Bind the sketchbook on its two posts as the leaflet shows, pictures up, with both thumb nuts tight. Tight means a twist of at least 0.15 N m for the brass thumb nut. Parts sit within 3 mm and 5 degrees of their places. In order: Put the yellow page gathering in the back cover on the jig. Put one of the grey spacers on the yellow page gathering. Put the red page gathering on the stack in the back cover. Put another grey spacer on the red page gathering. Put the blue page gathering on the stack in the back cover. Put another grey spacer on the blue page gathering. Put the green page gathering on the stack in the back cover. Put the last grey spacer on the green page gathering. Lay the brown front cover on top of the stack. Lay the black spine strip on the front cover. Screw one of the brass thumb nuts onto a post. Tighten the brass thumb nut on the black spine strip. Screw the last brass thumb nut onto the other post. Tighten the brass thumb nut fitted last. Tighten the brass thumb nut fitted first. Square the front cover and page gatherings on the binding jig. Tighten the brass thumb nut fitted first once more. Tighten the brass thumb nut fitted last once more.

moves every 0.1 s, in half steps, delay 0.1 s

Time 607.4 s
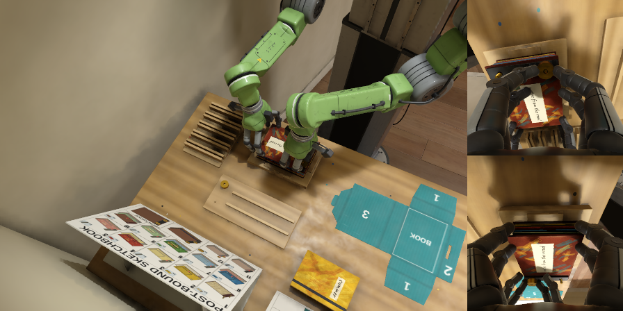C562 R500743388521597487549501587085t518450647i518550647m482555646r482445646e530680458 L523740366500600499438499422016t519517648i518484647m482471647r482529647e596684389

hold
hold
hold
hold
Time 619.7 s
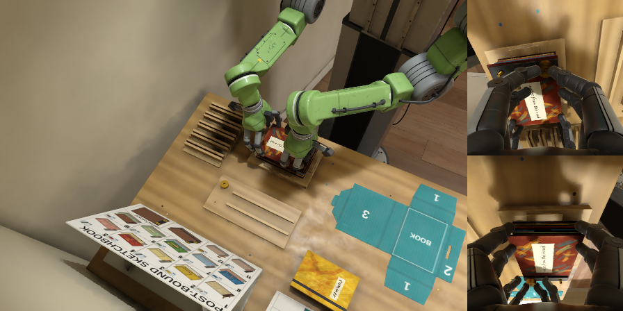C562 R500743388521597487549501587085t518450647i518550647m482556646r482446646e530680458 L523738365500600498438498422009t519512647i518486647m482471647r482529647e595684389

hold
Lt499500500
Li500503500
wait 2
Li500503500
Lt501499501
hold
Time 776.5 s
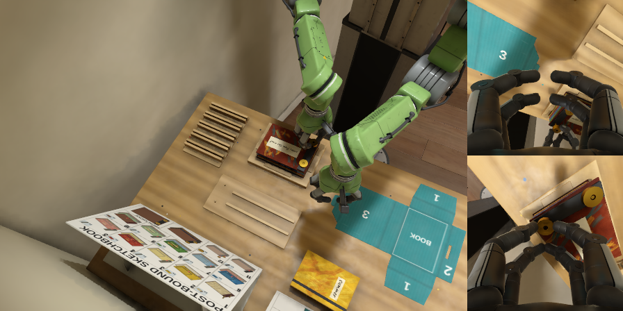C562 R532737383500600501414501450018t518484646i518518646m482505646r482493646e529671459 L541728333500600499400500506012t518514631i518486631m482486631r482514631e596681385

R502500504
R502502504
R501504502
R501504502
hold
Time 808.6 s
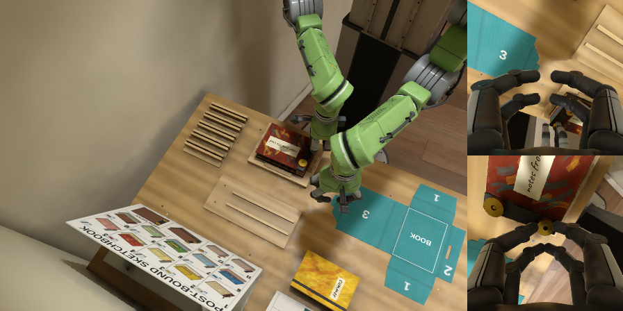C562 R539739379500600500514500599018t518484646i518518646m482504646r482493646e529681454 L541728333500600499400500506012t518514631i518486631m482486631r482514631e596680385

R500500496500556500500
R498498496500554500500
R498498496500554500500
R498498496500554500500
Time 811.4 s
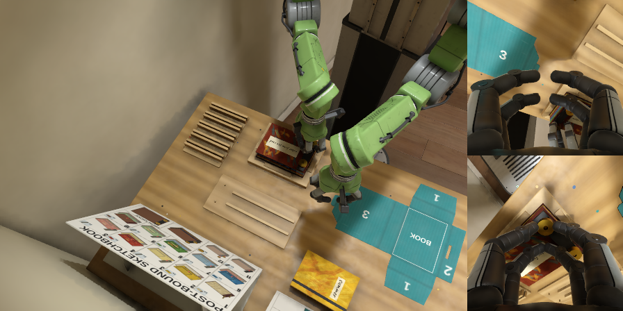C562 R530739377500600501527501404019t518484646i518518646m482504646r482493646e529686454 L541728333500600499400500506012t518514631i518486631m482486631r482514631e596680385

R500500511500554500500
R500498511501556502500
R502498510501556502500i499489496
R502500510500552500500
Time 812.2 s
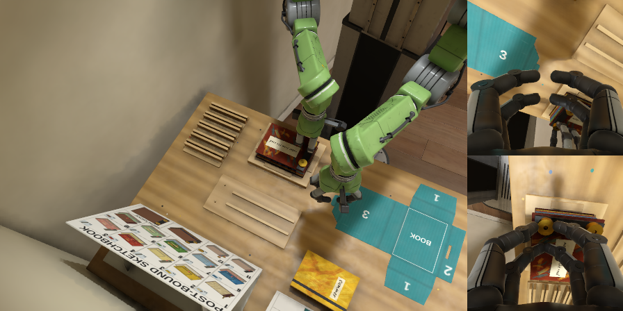C562 R530738381500600501461501408019t518484646i518519646m482504646r482493646e529687457 L541728333500600499400500506012t518514631i518486631m482486631r482514631e596680385

Ri499489496
Ri499489496
Rt500506498i499491497m500492496r500508496
Rt500502499i500497499m500497499r500503499
Rt500499500i500501500m500501500r500499500
Rt500498500i500501500m500501500r500499500
Rt500498500i500501500m500502500r500498500
Rt500498500i500502500m500502500r500498500
Rt500495500i500505500m500507500r500493500
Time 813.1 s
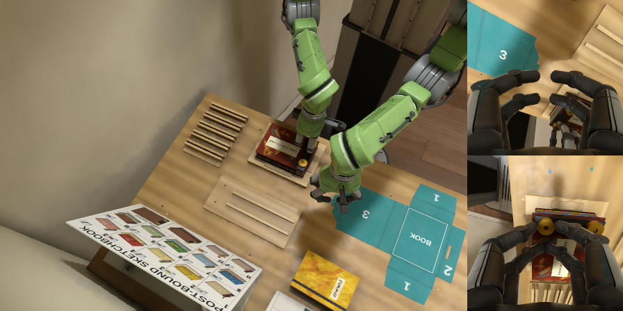C562 R530738381500600501461501408023t518482646i518521647m482507646r482491646e529687457 L541728333500600499400500506012t518514631i518486631m482486631r482514631e596680385

Rt500491500i500509500m500517500r500485500
Rt500494500i500507500m500517500
Rt500498500i500502500r500490500
R501500502500498500500i500498500
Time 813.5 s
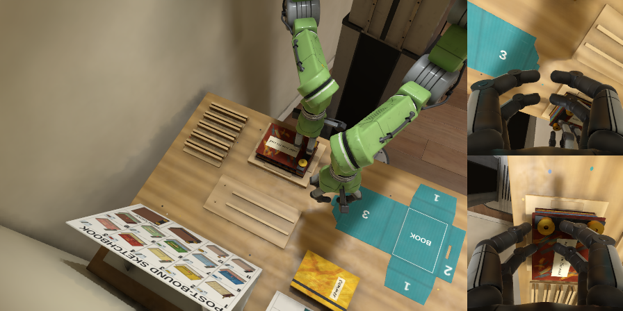C562 R530738381500600501461501408039t518474646i518529647m482522646r482478646e529687457 L541728333500600499400500506012t518514631i518486631m482486631r482514631e596680385

R499500498500482500500i500497500
R498498496500462500500
R499498492500436500500
R498500490500418500500
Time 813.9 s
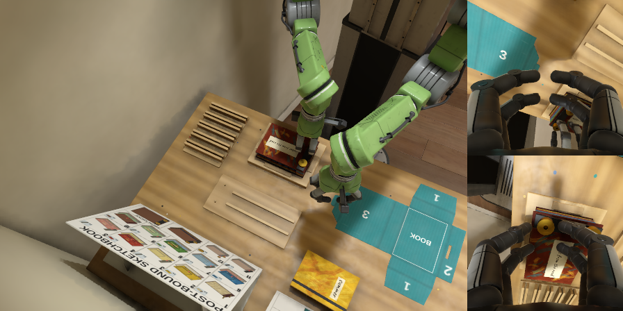C562 R530738380500600501478501403035t518475646i518526647m482525646r482475646e529687456 L541728333500600499400500506012t518514631i518486631m482486631r482514631e596680385

R499500487500408500500
R504498488500406500500
R506498489500406500500
R506500489499406498500
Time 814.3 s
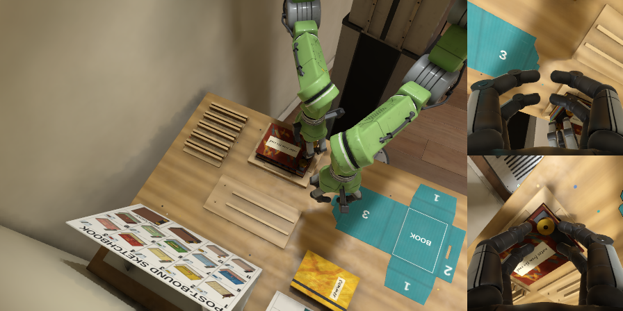C562 R530739377499600501541502409035t518475646i518526647m482525646r482474646e529686454 L541728333500600499400500506012t518514631i518486631m482486631r482514631e596680385

R507500491499406498500
R510500492500406500500
R513500495500406500500
R514500496500406500500
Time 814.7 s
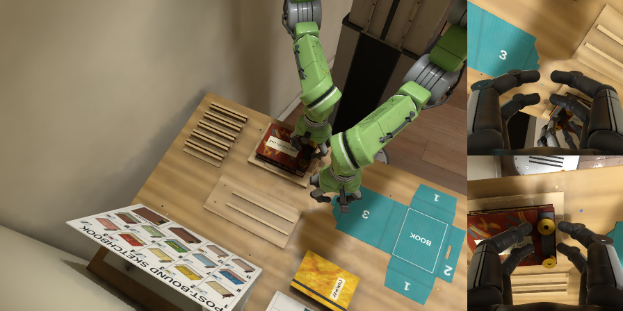C562 R532739374499600501588501453035t518475646i518526647m482525646r482474646e529685452 L541728333500600499400500506012t518514631i518486631m482486631r482514631e596680385

R515500500500406500500
R518498501500406500500
R516498502500408500500
R515498505499406498500
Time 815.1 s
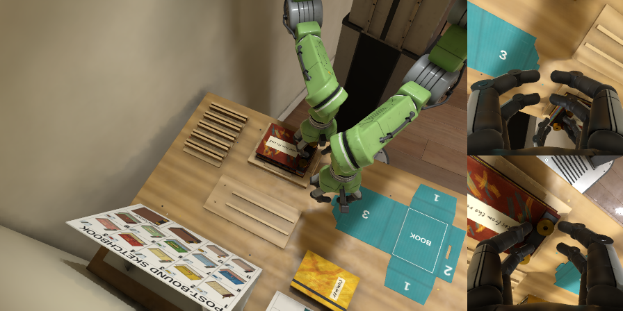C562 R536739374499600500598501518035t518475646i518526647m482525646r482474646e529684451 L541728333500600499400500506012t518514631i518486631m482486631r482514631e596680385

R514500507499406498500e500488506
R514500507500406500500
R512502512500406500500
R510502513500406500500
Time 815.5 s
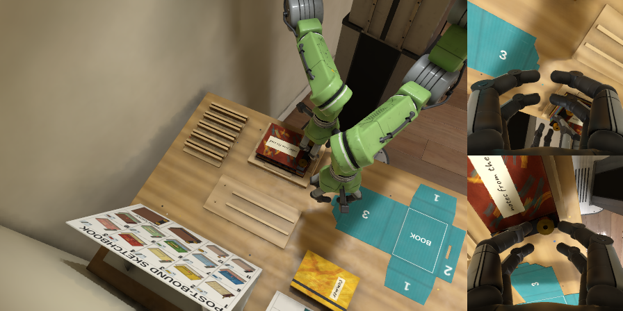C562 R539739376499600500567501575035t518475646i518526647m482525646r482474646e529682452 L541728333500600499400500506012t518514631i518486631m482486631r482514631e596680385

R506500515500406500500
R504500516500406500500
R503500518500406500500
R501500517500406500500
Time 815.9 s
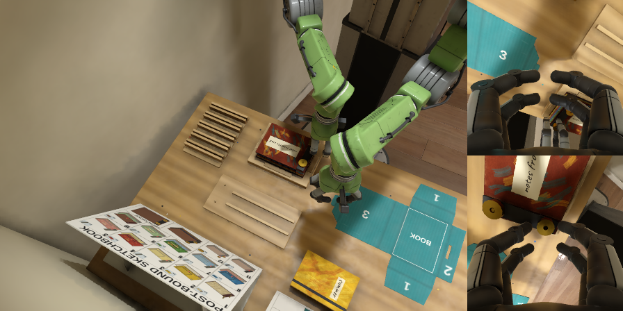C562 R540739379500600500506500600035t518475646i518526647m482525646r482474646e529681454 L541728333500600499400500506012t518514631i518486631m482486631r482514631e596680385

R499498518500408500500
R496498517499408498500
R493498514499406498500
R490500513500406500500
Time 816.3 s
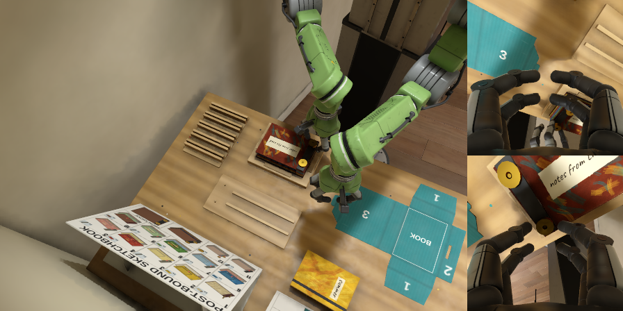C562 R539739383501600499444501583035t518475646i518526647m482525646r482474646e529679458 L541728333500600499400500506012t518514631i518486631m482486631r482514631e596680385

R489498511500406500500
R489498509500406500500
R487498505500406500500
R486498504500406500500
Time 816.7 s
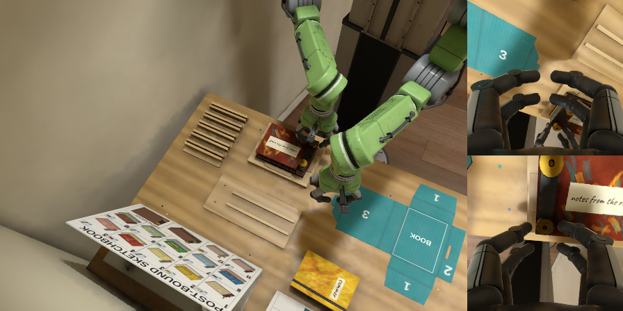C562 R536739384501600500405501530035t518475646i518526647m482525646r482474646e528677460 L541728333500600499400500506012t518514631i518486631m482486631r482514631e596680385

R487500501500406500500
R488500498500410500500
R490500498500424500500
R493500499500444500500
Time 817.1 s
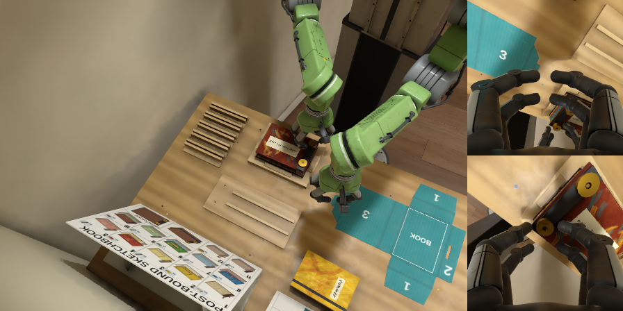C562 R532739384501600501406501467035t518475646i518526647m482525646r482474646e529676460 L541728333500600499400500506012t518514631i518486631m482486631r482514631e596680385

R496500502500470500500
hold
hold
hold
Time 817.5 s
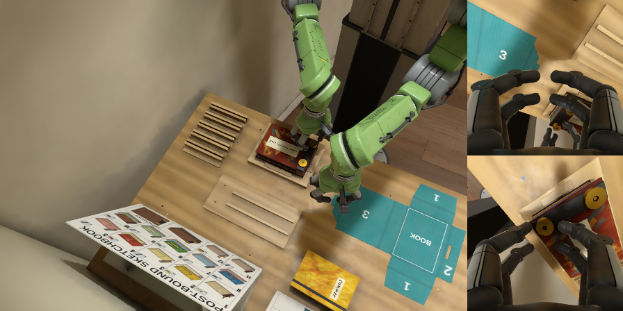C562 R532739383501600501414501450035t518475646i518526647m482525646r482474646e529675460 L541728333500600499400500506012t518514631i518486631m482486631r482514631e596680385

Rt500505500i500495500m500496500r500504500
R503498503
Rt500505500i500495500m500496500r500504500
Rt500505500i500495500m500496500r500504500
Rt500504500i500495500m500496500r500504500
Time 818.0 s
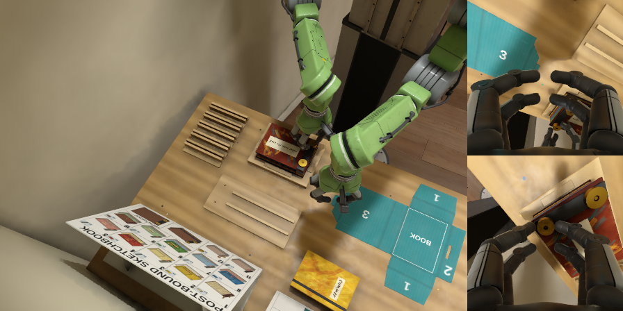C562 R532739384501600501414501450025t518480646i518521647m482521646r482478646e529675460 L541728333500600499400500506012t518514631i518486631m482486631r482514631e596680385

Rt500504500i500499500m500496500r500504500
Rt501500500m500496500r500504500
Rm500496500r500504500
R501500502501504502500m500496500r500504500
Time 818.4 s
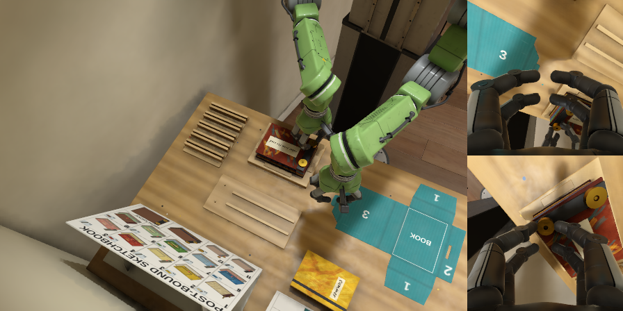C562 R532739384501600501414501450022t518482647i518520647m482517646r482483646e529675460 L541728333500600499400500506012t518514631i518486631m482486631r482514631e596680385

R503500503501516502500m500496500r500504500
R506500504498530501500m500496500r500504500
R509500505498544501500m500495500r500504500
R509500505500552500500m500495500r500504500
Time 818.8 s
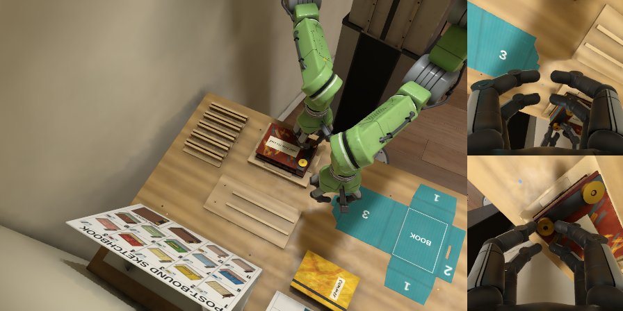C562 R532739384500600500407500463022t519482647i518520647m482512646r482488646e529675460 L541728333500600499400500506012t518514631i518486631m482486631r482514631e596680385

R509500505500554500500m500495500r500504500
R508500503500554500500m500495500r500504500
R510500502500554500500m500496500r500504500
R508498499500554500500i500497499m500499499r500501499
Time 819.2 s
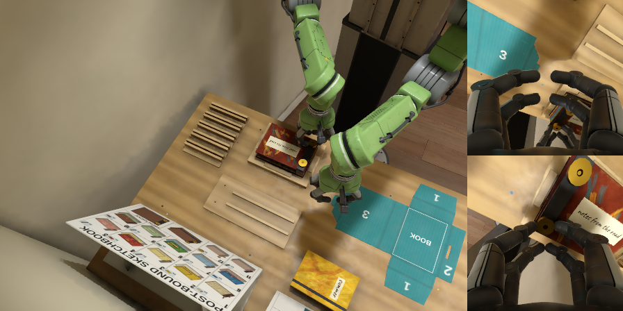C562 R534739385500600501400500500023t519482647i518521647m482507647r482492647e528676460 L541728333500600499400500506012t518514631i518486631m482486631r482514631e596680385

R508498499500554500500t500505498i500492497m500494497r500505497
R510498498500556500500t500509497i500487496m500489495r500510495
R510498498498556501500i500488496m500489495r500511495
R510498498498554501500
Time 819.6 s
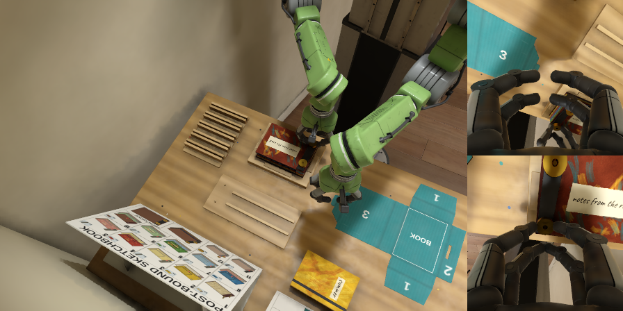C562 R536739384501600501408500539019t519483646i518518646m482505646r482493646e528678460 L541728333500600499400500506012t518514631i518486631m482486631r482514631e596680385

R509498496500554500500
R509498496500554500500
R507498497500554500500
R505498496500554500500
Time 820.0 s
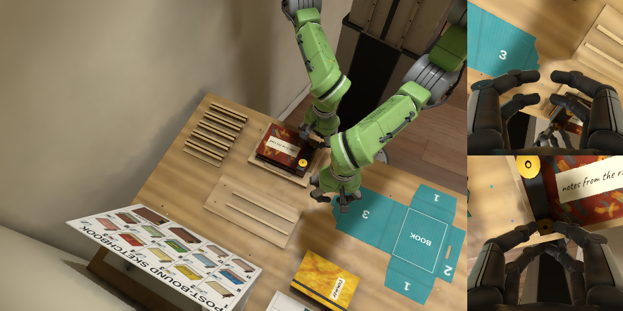C562 R538739383500600500429500570019t519483646i518518646m482505646r482493646e528679458 L541728333500600499400500506012t518514631i518486631m482486631r482514631e596680385

R504498494500556500500
R504500494498556501500
R504500494498554501500
R502498495500554500500
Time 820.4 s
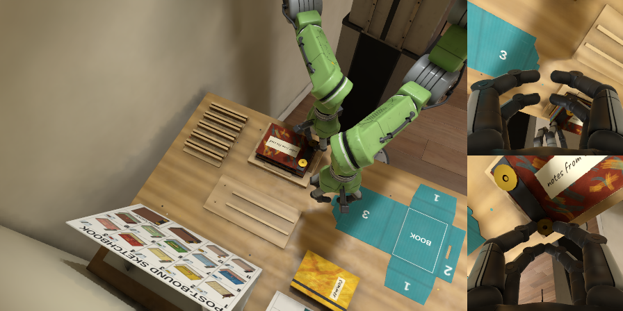C562 R539739381500600499461501592019t519483646i518518646m482505646r482493646e529680457 L541728333500600499400500506012t518514631i518486631m482486631r482514631e596680385

R500498494500556500500
R500498494500556500500
R500498494500554500500
R498498494500554500500
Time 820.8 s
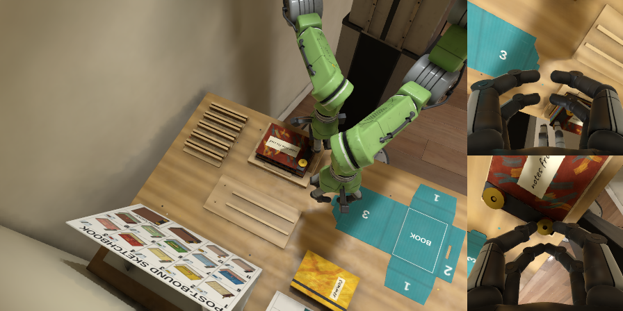C562 R540739379500600500499500600019t519483646i518518646m482505646r482493646e529681455 L541728333500600499400500506012t518514631i518486631m482486631r482514631e596680385

R498498494499554503500
R498498494499556503500
R496498495500554500500
R496498495500554500500
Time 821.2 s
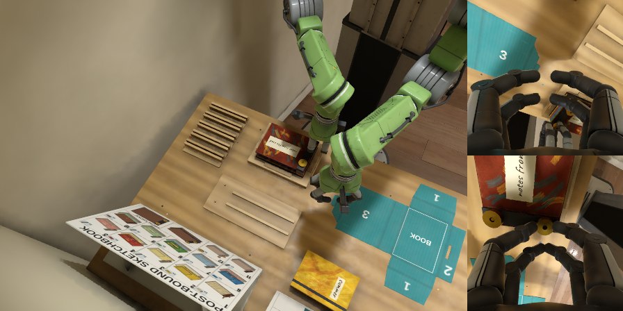C562 R540739377499600499537501593019t519483646i518518646m482505646r482493646e529682454 L541728333500600499400500506012t518514631i518486631m482486631r482514631e596680385

R496498495500554500500
R494498496500556500500
R493496499500556500500
R493498499500554500500
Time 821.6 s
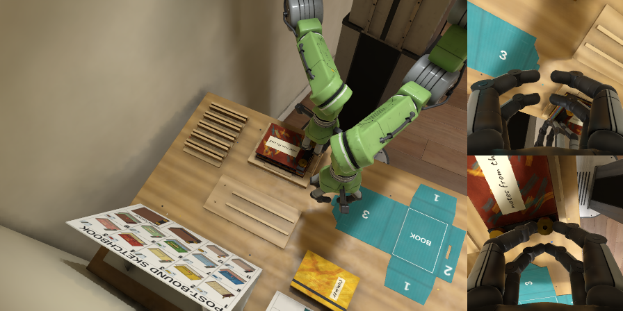C562 R538739376500600500570500572019t519483646i518518646m482505646r482493646e529683452 L541728333500600499400500506012t518514631i518486631m482486631r482514631e596680385

R494500500500554500500
R494500500501554502500
R494498500501554502500
R492498501500554500500
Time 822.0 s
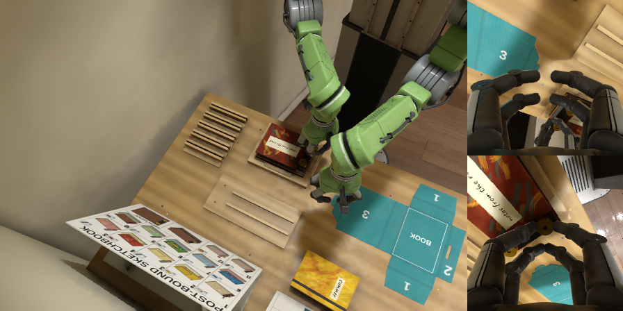C562 R537739374499600500592501540019t519483646i518518646m482505646r482493646e529683451 L541728333500600499400500506012t518514631i518486631m482486631r482514631e596680385

R492500501498556501500
R493500503498556501500
R493500503500554500500
R492498506500554500500
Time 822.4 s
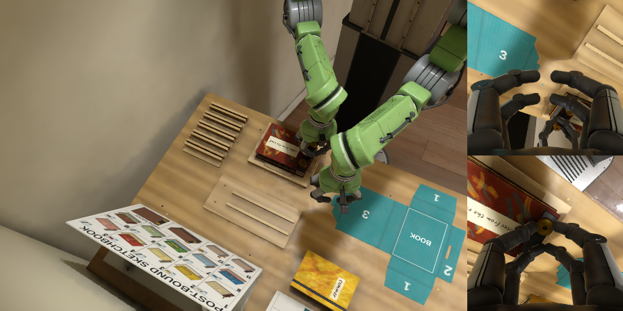C562 R535739374499600499600501502019t519483646i518518646m482505646r482493646e529684451 L541728333500600499400500506012t518514631i518486631m482486631r482514631e596680385

R492498506500554500500
R492498506500554500500
R492498508500556500500
R492498508500556500500
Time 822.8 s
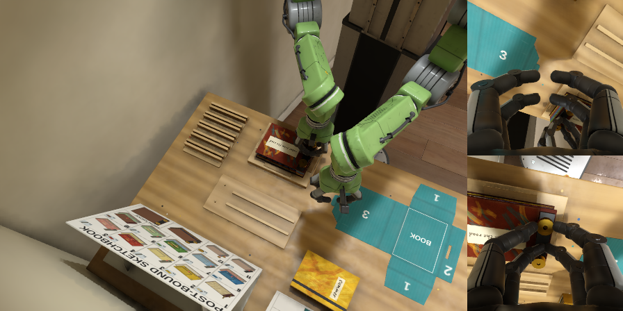C562 R533739374499600500593501464019t519483646i518518646m482505646r482493646e529685452 L541728333500600499400500506012t518514631i518486631m482486631r482514631e596680385

R493498509500554500500
R496500510500554500500
R496500510500554500500
R496498510500554500500
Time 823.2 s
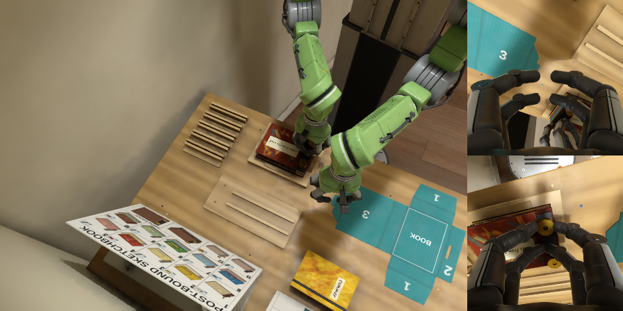C562 R531739375499600500573501431019t519484646i518518646m482505646r482493646e529685453 L541728333500600499400500506012t518514631i518486631m482486631r482514631e596680385

R498500510502554499500
R498500510500554500500
R498500512500554500500
R498500512500554500500
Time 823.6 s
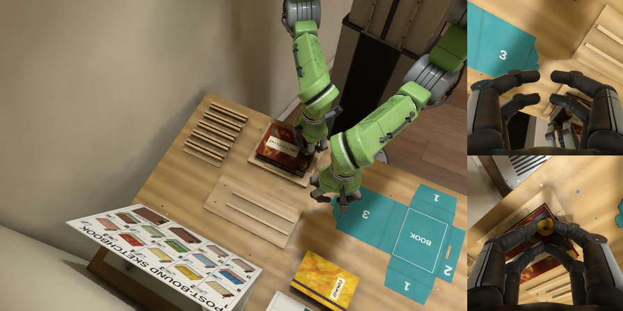C562 R530739377499600501541501409019t519484646i518518646m482505646r482493646e529686454 L541728333500600499400500506012t518514631i518486631m482486631r482514631e597680385

R500500511500556500500
R501498513500556500500
R501498513500554500500
R500500511500554500500
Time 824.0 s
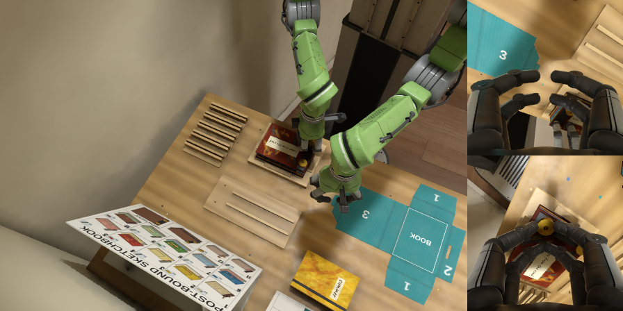C562 R529739379500600501503501400019t519484646i518519646m482505646r482493646e529687456 L541728333500600499400500506012t518514631i518486631m482486631r482514631e596680385

R502500510500554500500
R502498510500548500500
R503498507500538500500
R502498506500524500500
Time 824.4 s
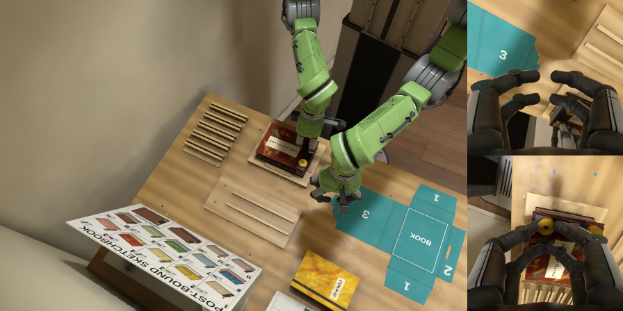C562 R529739381500600501468501405019t519484646i518519646m482505646r482493646e529687457 L541728333500600499400500506012t518514631i518486631m482486631r482514631e596680385

R502498504500512500500
hold
Ri499488496
hold
Rt500503499i499494498m500495498r500505498
Rt500499500i500499500m500499500r500501500
Ri500501500m500501500r500499500
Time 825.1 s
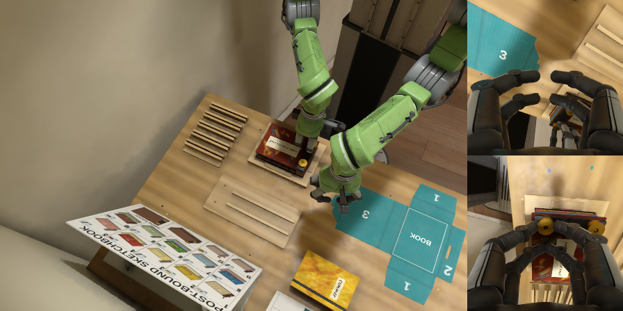C562 R530739381500600501460501408021t519483646i518520647m482506646r482492646e529687457 L541728333500600499400500506012t518514631i518486631m482486631r482514631e596680385

Rt500499500i500502500m500502500r500498500
Rt500498500i500502500r500498500
Rt500497500i500503500m500503500r500497500
Rt500492500i500508500m500513500r500487500
Rt500492500m500517500r500485500
Rt500496500i500504500m500515500
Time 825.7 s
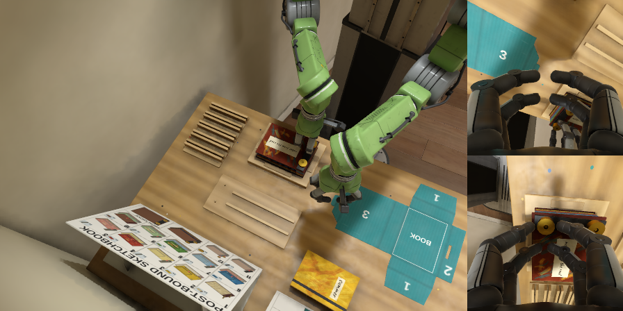C562 R530739381500600501460501408033t519477647i518526647m482514646r482484646e529687457 L541728333500600499400500506012t518514631i518486631m482486631r482514631e596680385

Ri500499500
R500500500500490500500
R498500496500472500500i500498500r500498500
R497500493500448500500
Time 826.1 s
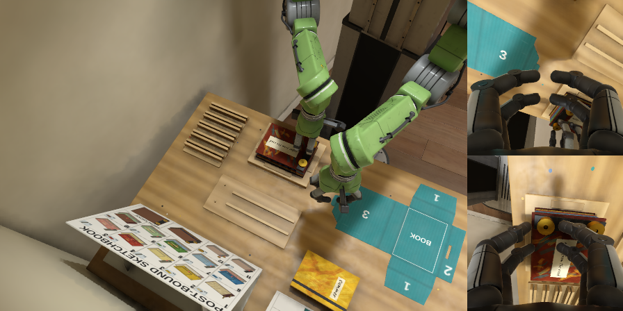C562 R529739381500600501465501406036t519474647i518526647m482525646r482475646e529687457 L541728333500600499400500506012t518514631i518486631m482486631r482514631e596680385

R498498490500426500500
R499498487500412500500
R502500488500406500500
R506500489500406500500
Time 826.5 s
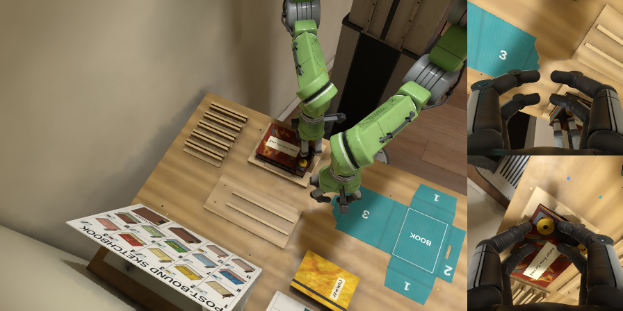C562 R529739378500600501517501401036t519474647i518526647m482525646r482474646e529687455 L541728333500600499400500506012t518514631i518486631m482486631r482514631e596680385

R509498490500406500500
R509498490500406500500
R510498492500406500500
R512498493500406500500
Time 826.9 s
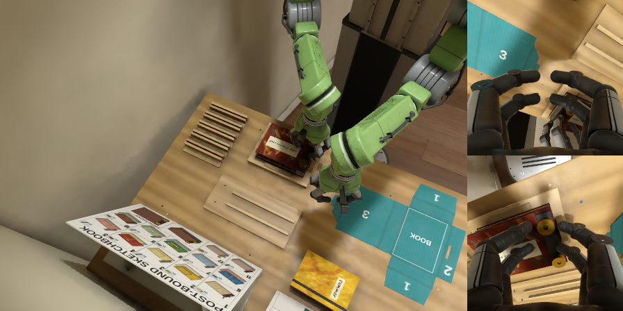C562 R531739375499600501574502433036t519474647i518526647m482525646r482474646e529686452 L541728333500600499400500506012t518514631i518486631m482486631r482514631e596680385

R513498495500406500500
R514498496500406500500
R515500500500408500500
R516498502499408498500
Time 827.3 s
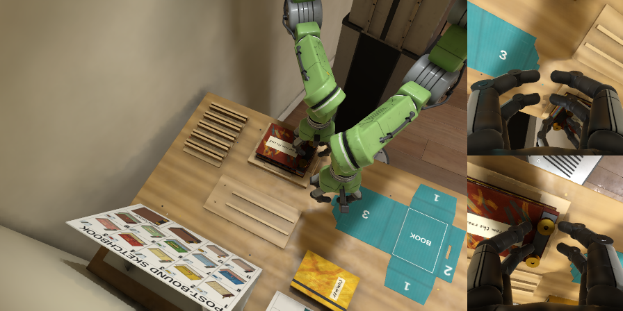C562 R534739374498600500600502493036t519474647i518526647m482525646r482474646e529685451 L541728333500600499400500506012t518514631i518486631m482486631r482514631e596680385

R515500505499406498500e502488504
R514500507500406500500
R513500510500406500500
R512498512500406500500
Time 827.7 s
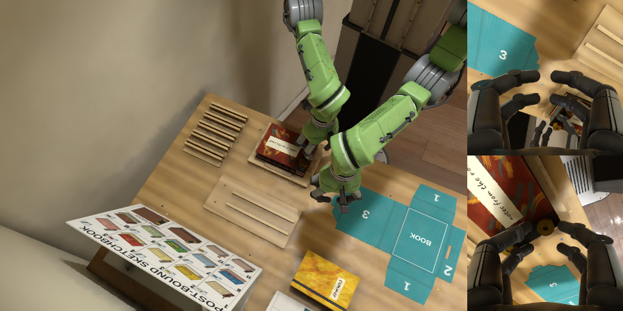C562 R538739375499600500583501556036t519474647i518526647m482525646r482474646e529683452 L541728333500600499400500506012t518514631i518486631m482486631r482514631e596680385

R510500513500406500500
R508498514500406500500
R506500515500406500500
R506498515500406500500
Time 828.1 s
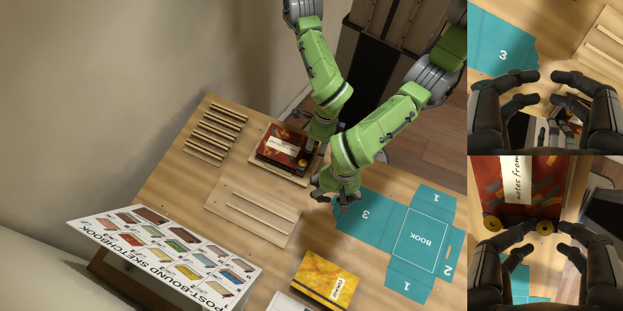C562 R539739378499600499531501595036t519474647i518526647m482525646r482474646e529682454 L541728333500600499400500506012t518514631i518486631m482486631r482514631e596680385

R502500516500406500500
R500498515500406500500
R495498515500408500500
R495500515500408500500
